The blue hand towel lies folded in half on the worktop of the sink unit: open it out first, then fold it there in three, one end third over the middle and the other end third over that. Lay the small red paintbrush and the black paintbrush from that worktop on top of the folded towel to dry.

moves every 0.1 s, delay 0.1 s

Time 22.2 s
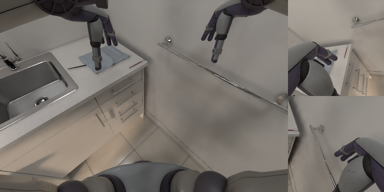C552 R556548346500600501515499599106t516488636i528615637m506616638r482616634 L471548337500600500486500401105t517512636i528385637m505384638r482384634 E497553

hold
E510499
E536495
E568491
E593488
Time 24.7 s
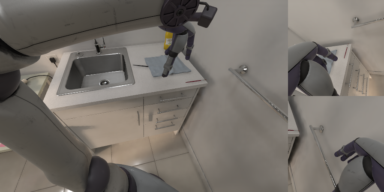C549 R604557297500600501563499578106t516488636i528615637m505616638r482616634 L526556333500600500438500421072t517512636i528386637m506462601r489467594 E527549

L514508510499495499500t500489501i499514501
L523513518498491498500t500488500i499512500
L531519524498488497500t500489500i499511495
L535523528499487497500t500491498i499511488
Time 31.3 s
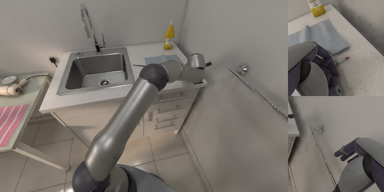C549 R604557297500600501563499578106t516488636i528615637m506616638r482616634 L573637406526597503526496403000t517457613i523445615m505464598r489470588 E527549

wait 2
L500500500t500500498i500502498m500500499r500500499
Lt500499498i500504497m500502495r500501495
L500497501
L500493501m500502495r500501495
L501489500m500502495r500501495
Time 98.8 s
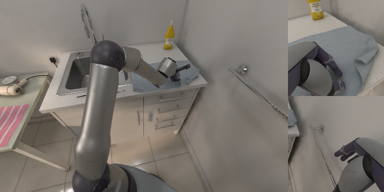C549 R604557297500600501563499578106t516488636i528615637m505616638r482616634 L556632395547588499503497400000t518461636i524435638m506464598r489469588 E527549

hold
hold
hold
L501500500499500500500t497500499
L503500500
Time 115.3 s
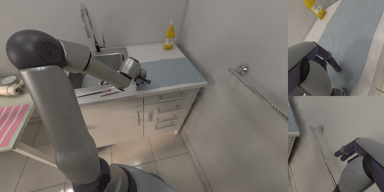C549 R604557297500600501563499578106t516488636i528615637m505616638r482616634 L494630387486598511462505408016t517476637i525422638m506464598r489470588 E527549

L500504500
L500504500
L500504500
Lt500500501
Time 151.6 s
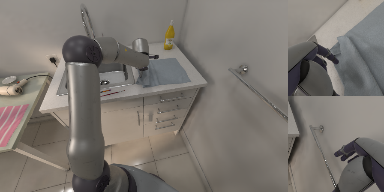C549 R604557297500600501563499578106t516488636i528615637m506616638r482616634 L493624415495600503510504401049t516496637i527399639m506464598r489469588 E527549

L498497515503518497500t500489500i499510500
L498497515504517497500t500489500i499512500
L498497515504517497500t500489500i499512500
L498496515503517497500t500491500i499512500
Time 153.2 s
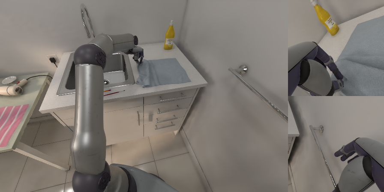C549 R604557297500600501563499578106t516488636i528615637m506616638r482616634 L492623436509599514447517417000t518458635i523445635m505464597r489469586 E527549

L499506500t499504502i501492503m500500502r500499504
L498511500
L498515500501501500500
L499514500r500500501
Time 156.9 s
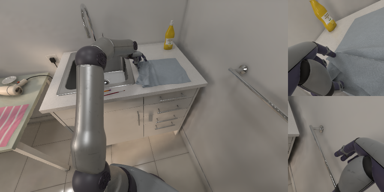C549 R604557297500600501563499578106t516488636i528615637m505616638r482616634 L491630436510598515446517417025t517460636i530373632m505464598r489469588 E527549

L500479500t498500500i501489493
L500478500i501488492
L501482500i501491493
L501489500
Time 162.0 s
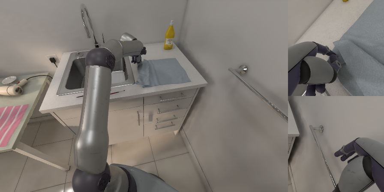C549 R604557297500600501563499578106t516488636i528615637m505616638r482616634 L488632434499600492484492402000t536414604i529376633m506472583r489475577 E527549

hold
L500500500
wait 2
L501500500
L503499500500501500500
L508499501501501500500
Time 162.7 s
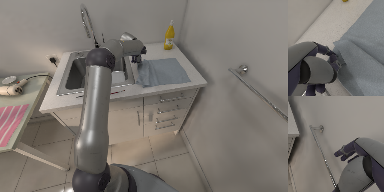C549 R604557297500600501563499578106t516488636i528615637m506616638r482616634 L488631434499600492484492402000t536414604i529376633m506472583r489475577 E527549

L512499501
L516499502
L518499503
L520499502
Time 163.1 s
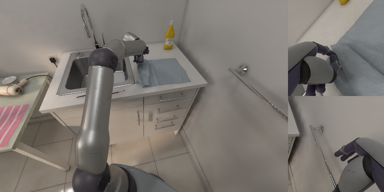C549 R604557297500600501563499578106t516488636i528615637m505616638r482616634 L492631435499600493483493402000t536414604i529376633m505472583r489475577 E527549

L520498502
L521498502
L520498502
L521498502
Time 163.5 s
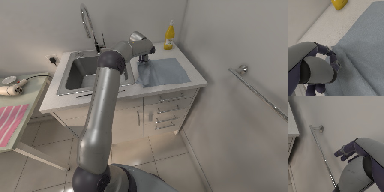C549 R604557297500600501563499578106t516488636i528615637m506616638r482616634 L501630436499600493483493402000t536414604i529376633m505472583r489475577 E527549

L521498502
L520498502
L518497502
L514499502
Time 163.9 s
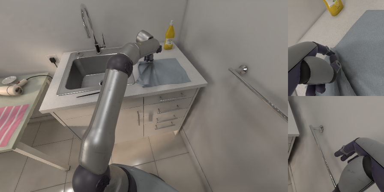C549 R604557297500600501563499578106t516488636i528615637m506616638r482616634 L510629437499600493483493402000t536414604i529376633m505472583r489475577 E527549

L509500501
L504499501
hold
hold
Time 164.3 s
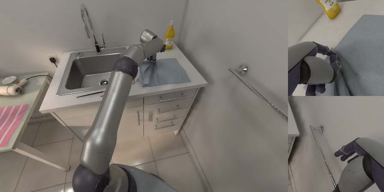C549 R604557297500600501563499578106t516488636i528615637m505616638r482616634 L515628437499600493483493402000t536414604i529376633m505472583r489475577 E527549

hold
L500500497
L500499494499500500500
L501498490498500500500
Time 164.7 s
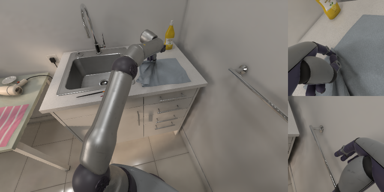C549 R604557297500600501563499578106t516488636i528615637m506616638r482616634 L515628436499600492483492402000t536414604i529376633m506472583r489475577 E527549

L501498486498500500500
L501497484497500500500
L500497483496500501500
L501497483496500501500
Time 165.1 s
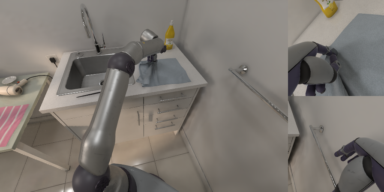C549 R604557297500600501563499578106t516488636i528615637m505616638r482616634 L515627430498599489483488402000t536414604i529376633m505472583r489475577 E527549

L500496482495500501500
L500497482494500501500
L499496482495500501500
L500496482495500501500
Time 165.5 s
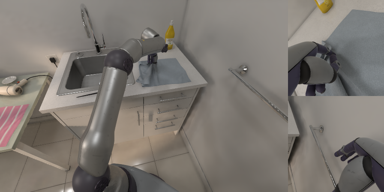C549 R604557297500600501563499578106t516488636i528615637m505616638r482616634 L515626422497598482483481403000t536414604i529376633m506472583r489475577 E527549

L500496483495500501500
L500498487496500501500
L499499492497500500500
L500499497498500500500
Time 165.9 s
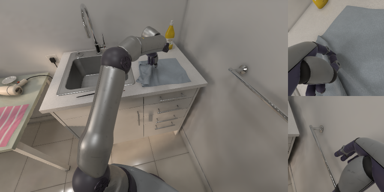C549 R604557297500600501563499578106t516488636i528615637m506616638r482616634 L515625415496597476484475404000t536414604i529376633m505472583r489475577 E527549

hold
L500500500
hold
hold
L500495500
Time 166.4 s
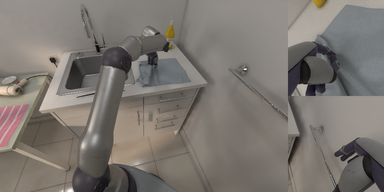C549 R604557297500600501563499578106t516488636i528615637m505616638r482616634 L515624415496597475484474405000t536414604i529376633m505472583r489475577 E527549

L499490499500499500500
L496486497502497500500
L491486494503494500500
L486489490505489501500
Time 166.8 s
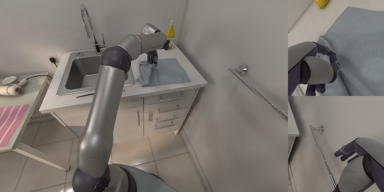C549 R604557297500600501563499578106t516488636i528615637m505616638r482616634 L514621414496597476486475404000t536414604i529376633m505472583r489475577 E527549

L483493487506486501500
L482496485507485501500
L480498485508484501500
L480498485508484501500
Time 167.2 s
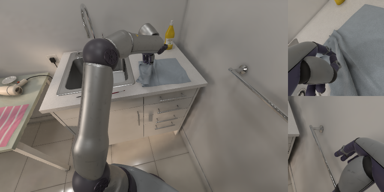C549 R604557297500600501563500578106t516488636i528615637m506616638r482616634 L507617410499599484505484401000t536414604i529376633m505472583r489475577 E527549

L480498485507484501500
L482498486507485500500
L483498487507486500500
L487498490505489501500
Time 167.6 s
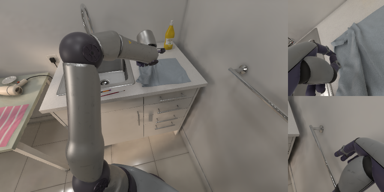C549 R604557297500600501563500578106t516488636i528615637m506616638r482616634 L499616404501600496528496404000t536414604i529376633m506472583r489475577 E527549

L492499494503493501500
hold
hold
L500500500
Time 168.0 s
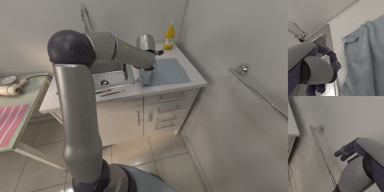C549 R604557297500600501563499578106t516488636i528615637m505616638r482616634 L495616401500600502539502408000t536414604i529376633m505472583r489475577 E527549

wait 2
Lt500507509i500501501m500500501
Lt497530526i500504502m500498505r500499502
Lt490561534i499508503m500497508r500497506
Lt483584523i499508503m500493512r500497507
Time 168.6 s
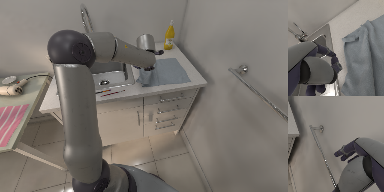C549 R604557297500600501563499578106t516488636i528615637m506616638r482616634 L495616401500600501539501408000t536422614i529377634m506472585r489475578 E527549

Lt485562510m500495509r500497507
Lt489542497m500495507r500497506
Lt495518496i500501501r500497504
Lt498510497m500498502
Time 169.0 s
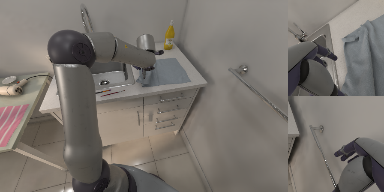C549 R604557297500600501563499578106t516488636i528615637m506616638r482616634 L495616401500600501539501408061t519503638i528385637m506466596r489471586 E527549

hold
hold
Lt500498500i500501500
L499502500500499498500t500489501i499506501
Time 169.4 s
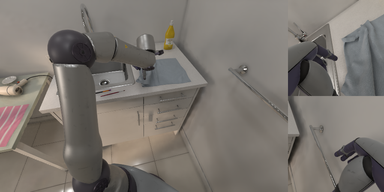C549 R604557297500600501563499578106t516488636i528615637m506616638r482616634 L495616401500600501539501408071t517512636i528385637m505464598r489469588 E527549

L498505500501499495500t500484501i499511501
L496508500501500491500t500485501i499513501
L494511500502500488500t500487500i499511500
L493513499502500486500t500486500i499510500
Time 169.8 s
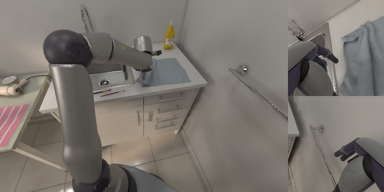C549 R604557297500600501563499578106t516488636i528615637m505616638r482616634 L494618401507600502539499408051t517498637i527396639m506464598r489469588 E527549

L494513499502500485500t500486500i499510500
L495514499503499486500t500487500i499510500
L495515499502499488500t500490500i499510500
L496515499501500491500t500493500i499510500
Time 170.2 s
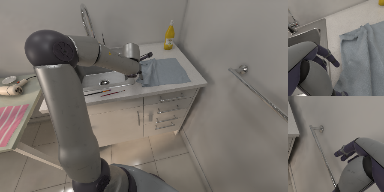C549 R604557297500600501563499578106t516488636i528615637m505616638r482616634 L493623401528596506539495408029t517482637i526409639m505464598r489469588 E527549

L498514500501500494500t500499500i499511500
L499512500t500499500i500507500
L499508500t500498500i499506499
L500504500t501486497i499514496m500501496r500501496
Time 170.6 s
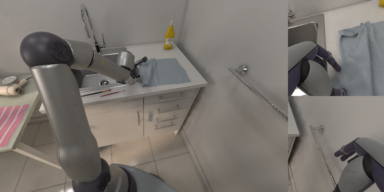C549 R604557297500600501563499578106t516488636i528615637m506616638r482616634 L492629401537593507539492408017t517476637i525421639m505464598r489469588 E527549

Lt500499500i500503500m500500501r500501500
L500500500t500497499i500505499m500501499r500501499
Lt500498500i500504500m500502495r500501495
Lt500497499i500504499m500502495r500501495
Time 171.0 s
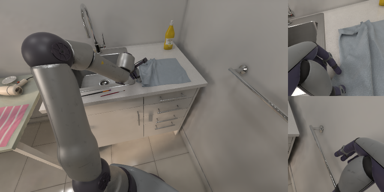C549 R604557297500600501563499578106t516488636i528615637m505616638r482616634 L492630400537593507539492408007t517470636i524429637m505464597r489470587 E527549

L500501500t500500501i500501500m500502495r500501495
L500503500i500499501m500501495r500501496
L500504500i500498501m500500497r500500497
L500505500i500499501m500500499r500499500
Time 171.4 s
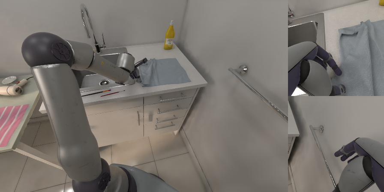C549 R604557297500600501563499578106t516488636i528615637m506616638r482616634 L492631401537593507539492408003t517469636i524432637m505467591r489471581 E527549

L500506500t500499500i500501500m500499503r500499502
L500507499m500499504r500499503
Lr500500503
Lm500499503r500500503
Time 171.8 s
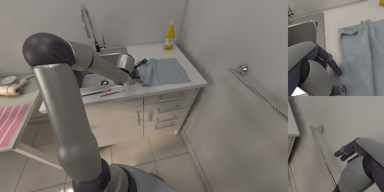C548 R604557297500600501563499578106t516488636i528615637m506616638r482616634 L492632401537593508539492408004t518470637i524432637m505466591r489471581 E527549

Lt499500500i500500501r500500503
Lm500499502
hold
Lt499493498i499506498
L501506499t501480494i499517493m500501497r500500497
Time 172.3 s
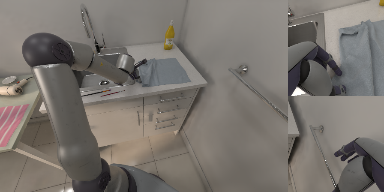C548 R604557297500600501563499578106t516488636i528615637m505616638r482616634 L492632401537593508539493408005t518470637i524433638m506465595r489470585 E527549

L501505499t502469489i497529486m500502495r500501495
Lt502469487i497528484m500502495r500501495
L500503500i498521488m500502495r500501495
L500504500t502476489i498521488m500502495r500501495
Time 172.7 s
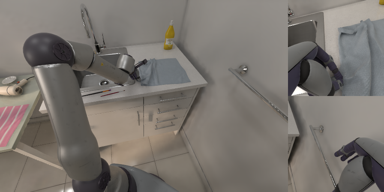C549 R604557297500600501563499578106t516488636i528615637m505616638r482616634 L492632401537593508539492408000t519456633i523446633m506466592r489471581 E527549

Lm500502495r500501495
Lt502475489i498523487m500501495r500501495
Lt502474488i498524486m500501495r500500495
Li498525485m500501495r500500496
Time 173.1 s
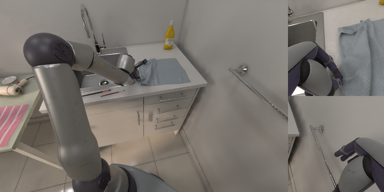C548 R604557297500600501563499578106t516488636i528615637m506616638r482616634 L492632401537593508539492408000t518455633i523446634m505467589r489472575 E527549

Lt503473487i498526484m500501495r500500497
Lm500501495
Lm500501495
Li498527484m500501495
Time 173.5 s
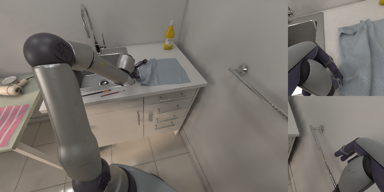C548 R604557297500600501563499578106t516488636i528615637m506616638r482616634 L492632401537593508539492408000t518454633i523446635m505467583r489472570 E527549

L499504500m500501496
Lt503472487
Li498527483m500500498
Li498528482
Lt503471486
hold
L500499500
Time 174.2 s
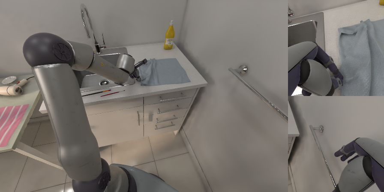C548 R604557297500600501563499578106t516488636i528615637m506616638r482616634 L492632401537593508539492408000t518455634i523446635m505468580r489472570 E527549

L501497499500501502500
L502493499500502503500t505472487i498527484
L504486499500502504500t504479491i498520489m500501498r500500499
L504482499501502504500t503486495i499514494m500501497
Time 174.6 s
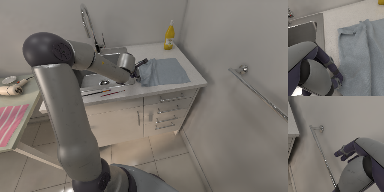C549 R604557297500600501563499578106t516488636i528615637m506616638r482616634 L492630400535593507537493408000t516454634i523447635m505468580r489472570 E527549

L504484498501502504500t503483494i499516492m500501498
L500503500500500499500t500500502i500497502m500496519r500497519
Lt500499502i500498502
Lt500497501r500497515
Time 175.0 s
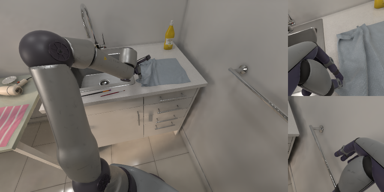C548 R604557297500600501563499578106t516488636i528615637m505616638r482616634 L493626400532594507536495407000t516456636i523446637m506467582r489472573 E527549

Lt500492497i499507497m500498507r500499503
Lt501482493i499518492m500500499r500501496
L500498500t502473488i498526487m500502495r500502495
L501491500500500502500t503468484i497531482m500502495r500501495
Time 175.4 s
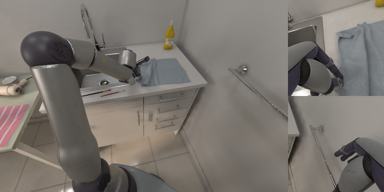C549 R604557297500600501563499578106t516488636i528615637m505616638r482616634 L493627400533594507536494407000t518455637i523445638m505465593r489470587 E527549

L502484500500501503500t504465482i497534479m500502495r500501495
L502488499500501503500t505464481i497534478m500502495r500501495
Lr500501495
Lm500501495r500501495
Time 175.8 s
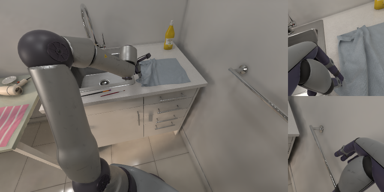C549 R604557297500600501563499578106t516488636i528615637m505616638r482616634 L494623400530595507536495407000t515453636i523447637m505465590r489472580 E527549

Lr500501495
Lt507466482i498532479m500501496
L500501501500502500500t505478489i498520488m500501499r500500501
L500501502500506501500t503503499i501495499m500500502r500498509
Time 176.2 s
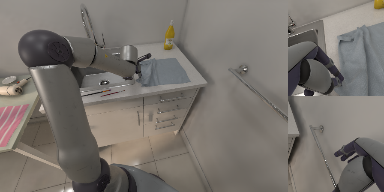C549 R604557297500600501563499578106t516488636i528615637m506616638r482616634 L494623400530595507536496407000t514453636i523447637m505465590r489473574 E527549

L499501503501510502500t502521501i502478501m500499504r500496512
L499502503501513503500t501522501i502479501r500498510
L499502504501516504500i502482501m500499504r500498507
L499502504501517504500m500499506
